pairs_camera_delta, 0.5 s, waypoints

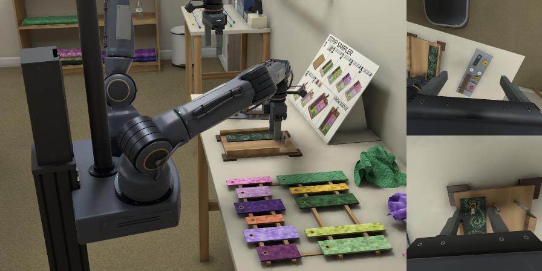R 244 -10 1754, 2 90 43, 11 43 -90, 56. L 36 -311 1809, 1 90 43, -30 -41 86, 110. Base. Camera 1629, -1 -90 -43

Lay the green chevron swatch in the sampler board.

R: position x=-1 y=-36 z=-19 rotation rx=+0.2 ry=+0.4 rz=+0.1 | L: position x=+0 y=+0 z=+0 rotation rx=+0.1 ry=+0.0 rz=+0.0 | base forward=+0 left=+0 turn_left=+0.0
